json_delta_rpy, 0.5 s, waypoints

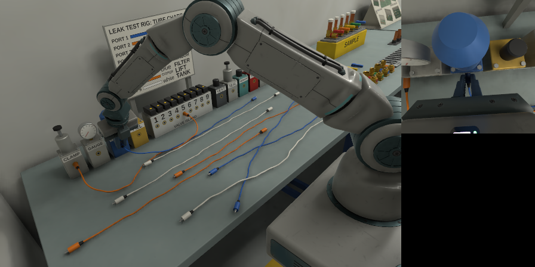R 711 279 906, 42 -2 -91, -4 -100 0, 11. Base. Camera -42 506 1353, 68 -51 -52, -65 -75 -12

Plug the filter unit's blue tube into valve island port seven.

{"arm": {"position": {"x": -5.7, "y": 0.4, "z": 5.2}, "grip": 0.21}, "base": {"forward": -0.1, "left": 0.0, "turn_left": 0.0}}
